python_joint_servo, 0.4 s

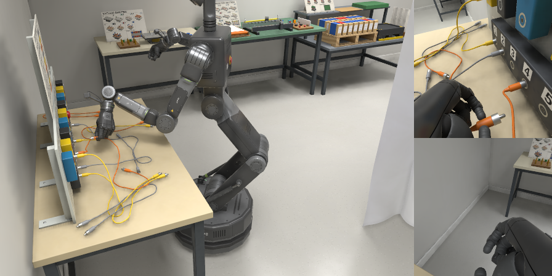R joints 22 63 -15 138 34 -90 106, 430 -305 235, 43 36 -83, 64 -77 0, 12, tips 17 28 106, 17 66 108, 6 44 74, -10 40 66, -21 39 60. L joints 24 13 0 95 -32 -113 116, 462 430 74, 40 22 -89, 58 -81 6, 2, tips 17 -34 107, 19 -57 109, 7 -45 63, -10 -43 55, -22 -42 51. Torso joints 329. Base. Camera -323 1777 880, 17 -86 -48, -98 -18 -2
right.servo_j([0.382, 1.107, -0.266, 2.401, 0.600, -1.565, 1.854])
right.gripper.move(0.012)
right.move_thumb(0.017, 0.028, 0.106)
right.move_index(0.017, 0.066, 0.108)
right.move_middle(0.006, 0.044, 0.074)
right.move_ring(-0.010, 0.040, 0.066)
right.move_little(-0.021, 0.039, 0.060)
left.servo_j([0.416, 0.226, 0.006, 1.664, -0.564, -1.974, 2.023])
left.gripper.move(0.002)
left.move_thumb(0.017, -0.034, 0.107)
left.move_index(0.019, -0.057, 0.109)
left.move_middle(0.007, -0.045, 0.063)
left.move_ring(-0.010, -0.043, 0.055)
left.move_little(-0.022, -0.042, 0.051)
torso.move(0.329)
base.move(0.000, 0.000, 0.000)

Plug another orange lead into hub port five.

right.servo_j([0.383, 1.107, -0.267, 2.401, 0.600, -1.566, 1.854])
right.move_middle(0.006, 0.044, 0.073)
right.move_ring(-0.010, 0.040, 0.065)
left.servo_j([0.445, 0.229, 0.003, 1.570, -0.567, -1.921, 2.043])
left.gripper.move(0.000)
left.move_thumb(0.018, -0.044, 0.102)
left.move_index(0.021, -0.047, 0.103)
left.move_ring(-0.010, -0.044, 0.055)
left.move_little(-0.021, -0.041, 0.052)
